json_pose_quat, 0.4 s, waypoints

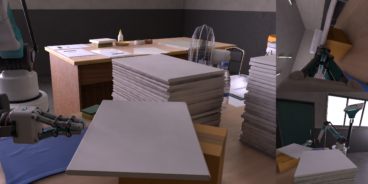R 56 -666 1066, 81 -58 0, 0 0 -100, 0. Camera -155 -1289 1362, 51 81 -30, 85 -53 1
{"arm": {"position": [0.056, -0.666, 1.066], "rotation": [0.326, -0.322, 0.628, -0.629], "gripper": 0.000}}

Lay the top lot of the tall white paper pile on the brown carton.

{"arm": {"position": [0.081, -0.686, 1.066], "rotation": [0.326, -0.323, 0.628, -0.629]}}
